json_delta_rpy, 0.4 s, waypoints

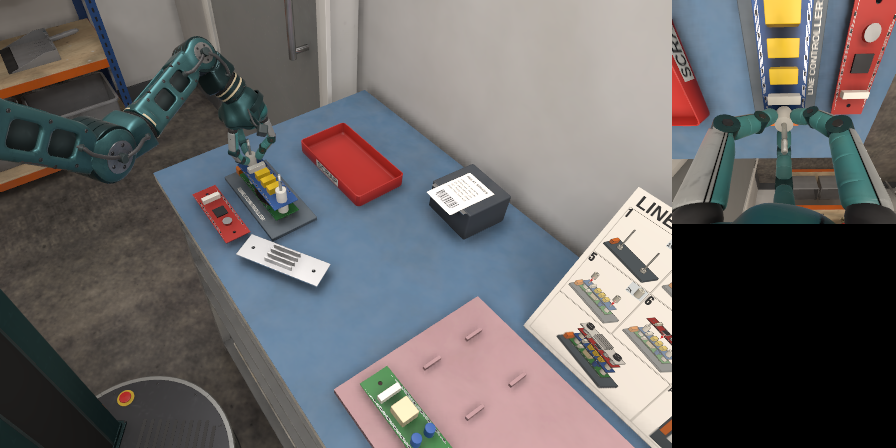R 342 454 85, 0 0 -100, -100 -7 0, 18, tips 0 -17 152, 15 9 152, -15 9 152. Base. Camera 556 -391 790, -2 67 -74, 100 2 -1

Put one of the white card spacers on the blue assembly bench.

{"arm": {"position": {"x": -0.1, "y": 0.0, "z": 41.0}, "grip": 0.01, "thumb": {"thumb_x": 0.0, "thumb_y": 9.9, "thumb_z": -4.3}, "index": {"index_x": -12.9, "index_y": -7.9, "index_z": -7.1}, "middle": {"middle_x": 12.9, "middle_y": -6.9, "middle_z": -7.1}}}
